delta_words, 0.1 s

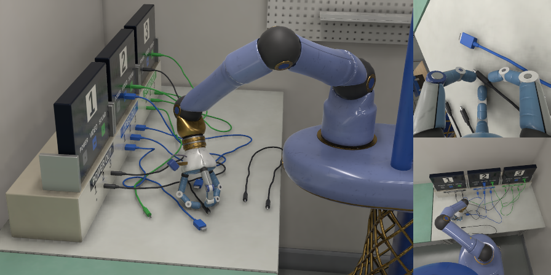R 4 836 1379, 19 84 -51, -30 54 79, 24, tips 0 -20 133, 17 10 132, -17 10 133. Base. Camera 1645, 0 42 91, 100 -1 0

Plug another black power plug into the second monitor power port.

R right 1 down 9 near 2 tipaway 0t500500500i500501500m500500500 B500500500
